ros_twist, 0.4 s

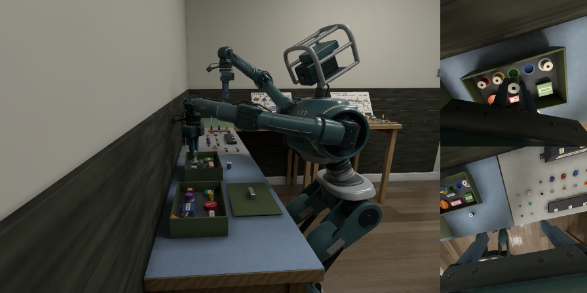R 382 -335 319, 0 0 -100, 0 -100 0, 110. L 543 -43 96, 0 0 -100, -48 -88 0, 22. Base. Camera 506 1009 400, -7 -96 -26, -100 7 0

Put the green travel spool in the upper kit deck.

right_twist: {linear: {x: 0.000, y: 0.000, z: 0.000}, angular: {x: 0.00, y: 0.00, z: 0.00}}
right_gripper: {position: 0.110}
left_twist: {linear: {x: 0.002, y: 0.002, z: -0.022}, angular: {x: 0.00, y: 0.00, z: 0.00}}
left_gripper: {position: 0.013}
cmd_vel: {linear: {x: 0.000, y: 0.000}, angular: {z: 0.000}}
